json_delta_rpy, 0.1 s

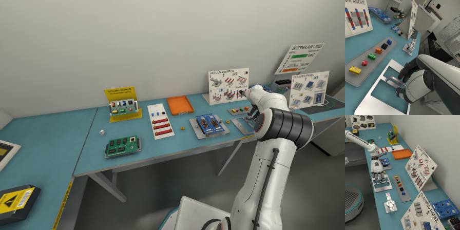R 801 -197 55, 0 0 -100, 52 -85 0, 28, tips 21 42 176, 33 91 178, 9 91 178, -14 57 93, -30 55 84. Base. Head 18 42. Camera 22 182 667, 70 23 -67, 31 -95 0

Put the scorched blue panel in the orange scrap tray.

{"arm": {"position": {"x": -1.5, "y": 1.5, "z": 11.9}, "rotation": {"roll": 0.1, "pitch": 0.1, "yaw": -0.5}, "grip": 0.21}}
